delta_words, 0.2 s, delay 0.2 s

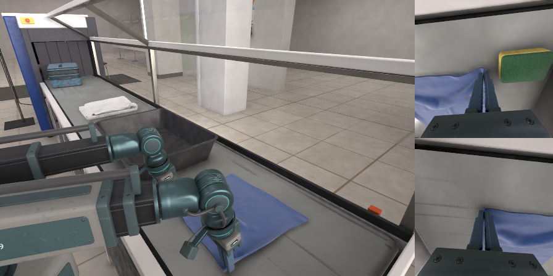R 44 506 374, 16 98 11, -60 0 80, 4. L -121 505 594, 16 98 11, -60 0 80, 4. Camera 529, 0 42 91, 100 1 0

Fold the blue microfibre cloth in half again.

R left 7 down 2 near 4 tipnear 2 tipleft 2 open 2 L left 6 down 1 near 5 tipnear 2 tipleft 2 close 4
